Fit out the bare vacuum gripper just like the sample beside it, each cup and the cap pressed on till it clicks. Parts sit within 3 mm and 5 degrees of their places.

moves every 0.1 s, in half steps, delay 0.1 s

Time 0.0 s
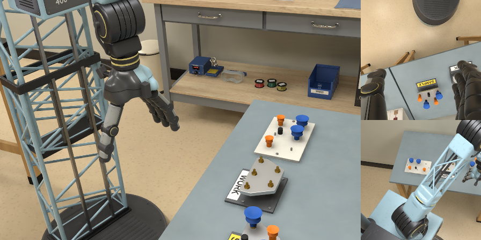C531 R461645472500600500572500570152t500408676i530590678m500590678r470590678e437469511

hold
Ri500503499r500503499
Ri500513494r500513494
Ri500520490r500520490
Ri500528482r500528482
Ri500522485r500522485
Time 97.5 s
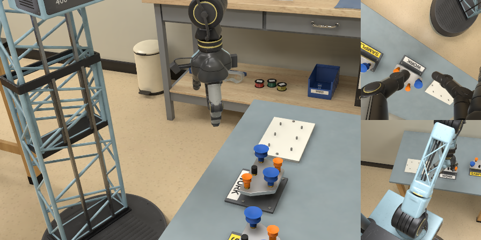C531 R507656512499600500493500600050t500462675i530624657m500535678r470624657e470478526

done
